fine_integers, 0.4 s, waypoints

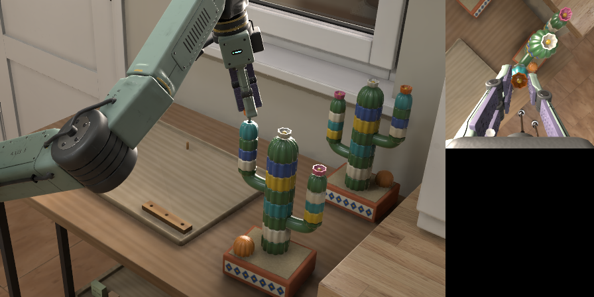R 624 -338 352, 17 -19 -97, -72 -69 1, 23. Base. Camera -208 -955 860, 67 54 -50, 64 -77 3
62447,-33809,35206,27729,-11801,3529,2265,0,0,0

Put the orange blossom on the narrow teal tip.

62463,-33800,33924,27754,-11815,3535,1940,0,3,0
